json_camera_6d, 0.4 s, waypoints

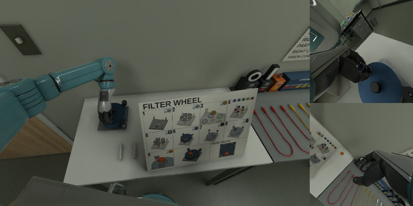R 507 -34 380, 0 61 79, -21 -77 60, 34, tips 15 22 125, 24 72 125, 6 71 125. L -206 60 634, 1 63 78, -2 -78 63, 26, tips 16 -27 124, 24 -68 125, 6 -67 125. Base. Head 10 52. Camera 621, 0 -61 -79
{"right": {"position": [0.507, -0.034, 0.380], "rotation": [-0.977, 0.168, -0.133, -0.214, -0.772, 0.598], "gripper": 0.034, "thumb": [0.015, 0.022, 0.125], "index": [0.024, 0.072, 0.125], "middle": [0.006, 0.071, 0.125]}, "left": {"position": [-0.206, 0.060, 0.634], "rotation": [-1.000, 0.017, -0.007, -0.017, -0.775, 0.631], "gripper": 0.026, "thumb": [0.016, -0.027, 0.124], "index": [0.024, -0.068, 0.125], "middle": [0.006, -0.067, 0.125]}, "base": [0.000, 0.000, 0.000], "head": [0.181, 0.909]}

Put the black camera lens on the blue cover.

{"right": {"position": [0.506, -0.034, 0.380], "rotation": [-0.977, 0.168, -0.134, -0.215, -0.772, 0.598], "gripper": 0.035, "thumb": [0.015, 0.022, 0.124], "index": [0.024, 0.072, 0.125], "middle": [0.006, 0.071, 0.125]}, "left": {"position": [-0.206, 0.059, 0.632], "rotation": [-0.893, -0.358, 0.272, 0.449, -0.685, 0.574], "gripper": 0.012, "thumb": [0.016, -0.044, 0.119], "index": [0.022, -0.058, 0.122], "middle": [0.006, -0.059, 0.122]}, "base": [0.000, -0.001, -0.001], "head": [0.180, 0.909]}
